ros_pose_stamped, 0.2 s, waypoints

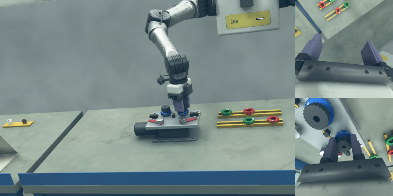R 675 -268 110, 0 0 -100, -91 41 0, 32. L 474 154 477, 19 -47 -86, -65 -72 25, 94. Camera 2086 7 710, -90 -26 -35, -22 96 -16
right_pose: {position: {x: 0.6746, y: -0.2679, z: 0.1096}, orientation: {x: 0.543, y: -0.840, z: -0.001, w: 0.000}}
right_gripper: {position: 0.0321}
left_pose: {position: {x: 0.4741, y: 0.1537, z: 0.4766}, orientation: {x: 0.911, y: -0.317, z: 0.175, w: 0.197}}
left_gripper: {position: 0.0940}

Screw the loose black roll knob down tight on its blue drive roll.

right_pose: {position: {x: 0.6755, y: -0.2672, z: 0.1102}, orientation: {x: 0.542, y: -0.840, z: -0.001, w: 0.000}}
right_gripper: {position: 0.0414}
left_pose: {position: {x: 0.4746, y: 0.1539, z: 0.4769}, orientation: {x: 0.911, y: -0.317, z: 0.176, w: 0.197}}
